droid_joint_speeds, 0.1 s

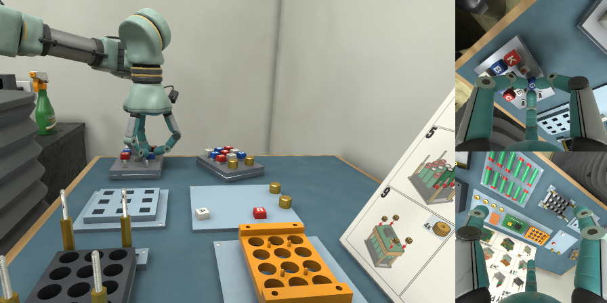R joints 121 53 -89 105 -119 140 92, 419 -292 1076, 0 0 -100, 0 100 0, 142, tips 0 -82 147, 71 41 147, -71 41 147. L joints 74 45 -74 128 -140 125 33, 390 190 834, 0 0 -100, 100 -5 0, 15, tips 0 16 132, 13 -7 133, -14 -7 132. Torso joints 264. Camera 456 -429 1025, 15 95 -28, 99 -15 4

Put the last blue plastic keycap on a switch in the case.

[0.00, 0.00, 0.00, 0.00, 0.00, 0.00, 0.00, 0.00, 0.000, 0.000, 0.000, 0.000, 0.000, 0.000, 0.000, 0.000, 0.000, 0.08, -0.05, 0.05, -0.04, 0.04, 0.10, 0.10, 0.87, 0.000, 0.015, 0.005, 0.020, -0.011, 0.001, -0.015, -0.006, 0.000, 0.000]
